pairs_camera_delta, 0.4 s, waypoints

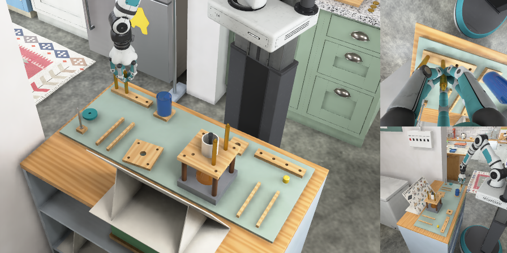R -252 -194 1910, -1 70 71, 37 66 -65, 9, tips 0 -13 147, 12 -4 147, 7 10 147, -7 10 147, -12 -4 146. Base. Camera 1333, 2 -70 -71

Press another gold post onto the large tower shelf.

position x=+0 y=-2 z=-2 grip=-9 thumb thumb_x=+0 thumb_y=+9 thumb_z=-5 index index_x=-13 index_y=+5 index_z=-8 middle middle_x=-8 middle_y=-10 middle_z=-8 ring ring_x=+8 ring_y=-11 ring_z=-8 little little_x=+12 little_y=+5 little_z=-7 | base forward=+0 left=+0 turn_left=+0.0
